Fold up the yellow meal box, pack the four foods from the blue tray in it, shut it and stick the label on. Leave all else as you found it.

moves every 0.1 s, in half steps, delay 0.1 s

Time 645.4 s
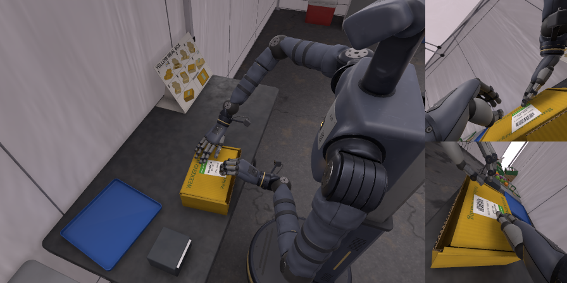C547 R496735450491599488439485422029t556604574i527643597m514653602r482645597l460623585e563637505 L507713412417549528546587484011t514467624i521440625m504441626r488440621l473438609e554698314

R487512507m488488512
Rm488488512
Rm489488512
Rm490487512
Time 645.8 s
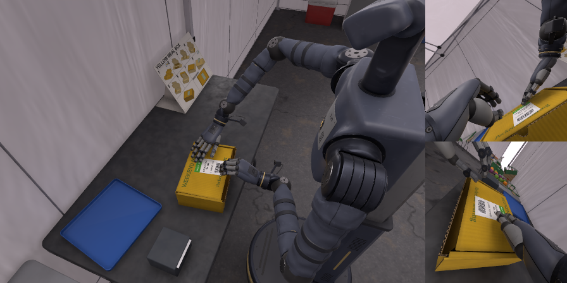C547 R493734451491599489439485422030t556604574i526643597m508654602r482645597l460623585e561637504 L507713412417549528546587484011t514467624i521440625m504441626r488440621l473438609e554698314

Rm490487512 Lt501497500i500503500m500504500r500503500l500503500
R499506504m490487512 L493500496499500496500t501495500i500504500m500506500r500505500l500505500
R497498505m490487512 L487500489498502490500i500504500l500505500
R497492505m491488511 L482498484494506483500t500495500i500505500m500506499r500505500l500505500
R499488502 L478496479491508480500t500496500i500505500r500505500l500505500
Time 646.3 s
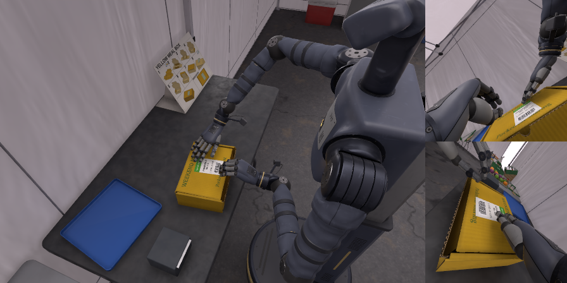C547 R493733451491599489439486422028t556604574i526643597m502651604r482645597l460623585e561636504 L506713411419552528549586483003t515463624i521444625m504446626r488444622l473442609e554698313

R500490498m496492507 L477496475490508478500t500496500i500505500m500503500
R502498493501502498500m499492506 L477498475492508475500t500497499i500502499m500501500r500503500
R503502489500500500500m501496503 L476496477492508475500t501491497i499505498m500503499
R504502483498500500500m503495504 L476496479490508476500t501483494i499509497m500504498
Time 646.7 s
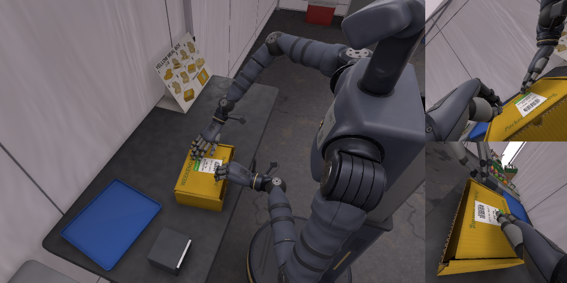C547 R493731451492599490438487423025t556604574i526643597m496645610r482645597l460623585e560632504 L501713406431567529562574474000t515459625i521448626m504450625r488449622l473447609e551695304

R505502478496500501500m505500501 L475498482488508476500t502480492i499511496m500505498
R506502476496498501500m505501500 L473502482488510476500
R504502476498498500500m505502499 L471506483487510474500t502484493
R504502474499500502500m502502498 L472510486487508474500t502485494i499510496
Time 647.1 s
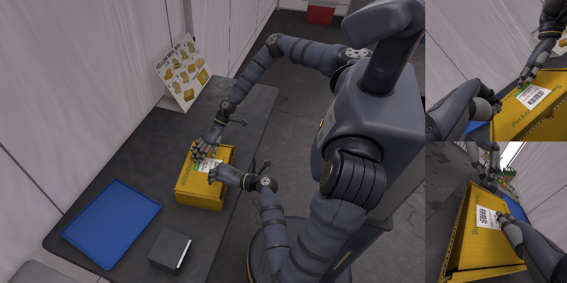C547 R494731446491599487438484423025t556604574i526643597m500644611r482645597l460623585e560634504 L496714402447580526572560464000t515455623i521448626m504451625r488449622l473447609e544690298

R502506477m503507493 L476514487488508478500
R501508481m502508492 L483516488491508480500
R499506486 L487524491494504485500t502486494m501503498
R499506488m501503497 L492530494497502495500
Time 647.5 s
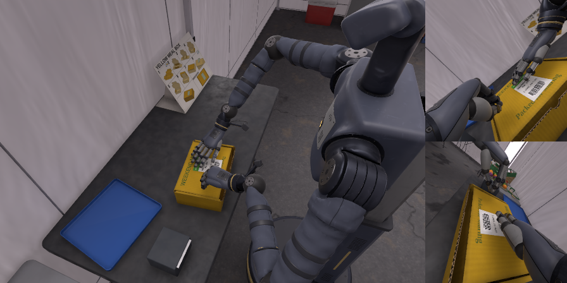C547 R494732441490599487438483423028t556604574i526643597m503650605r482645597l460623585e559636502 L492717399463590522578543454000t514455624i521448626m504451625r488449622l473447609e536685296

L499522496
R500500498 Lt503484493i499511496m500504498
Lt503483493
Lt502484493i498511495
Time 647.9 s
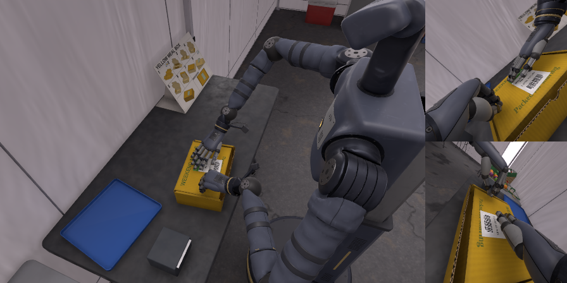C547 R494733440490599487438483423030t556604574i526643597m504653602r482645597l460623585e558636501 L491721398465591521578540453000t515455623i522448626m504450625r488449622l473447609e536685295

Lt502487494i498510495
Lt502487495i498510496
Lt503484493i499512495
Lt503483493
Lt503484493
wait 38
L500502500
L500506502
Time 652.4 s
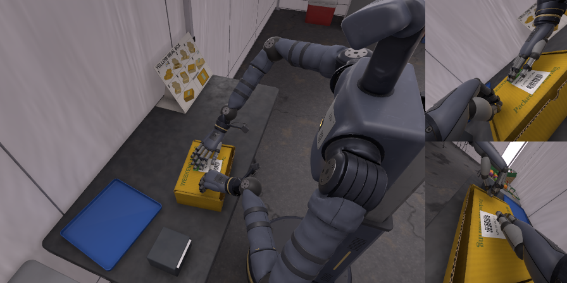C547 R494733440490599487438483423030t556604574i526643597m504653602r482645597l460623585e558636501 L491721398465591521579540453000t514454623i521448626m504451625r488449622l473447609e536685295

L502508501
L502510500
L500510500
L498510500
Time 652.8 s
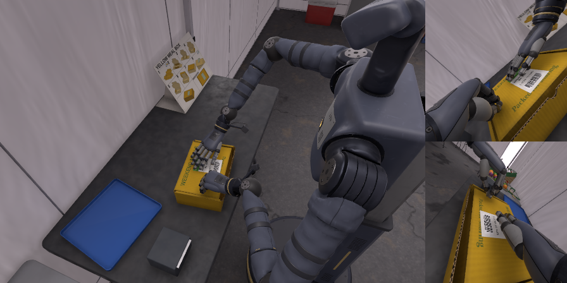C547 R494733440490599487438483423030t556604574i526643597m504653602r482645597l460623585e558636501 L491723398465591521579540453000t514454623i521448626m504451625r488449622l473447609e536685295

L500510500
L500510500
L500510500
L500500500
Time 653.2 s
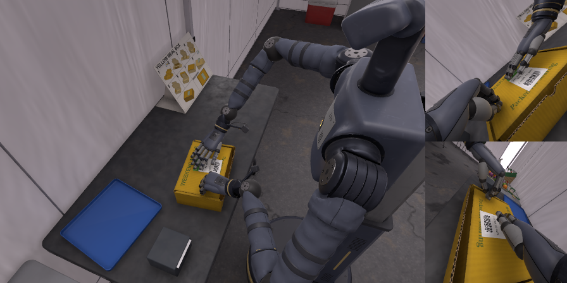C547 R494733440490599487438483423030t556604574i526643597m504653602r482645597l460623585e558636501 L491725398465591521578541453000t514454623i521447626m504450625r488449622l473447609e537686296

hold
hold
hold
hold
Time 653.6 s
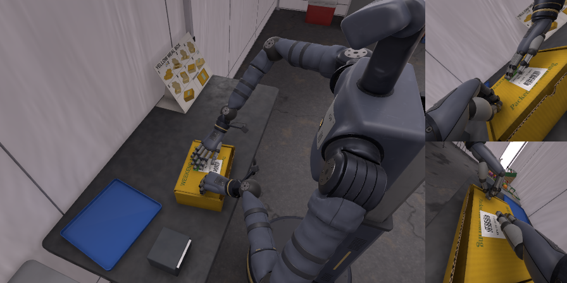C547 R494733440490599487438483423030t556604574i526643597m504653602r482645597l460623585e558636501 L491725398465591521579540453000t514454623i521447626m504450625r488449622l473447609e537686296

hold
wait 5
L500502500
L500508500
L500512500
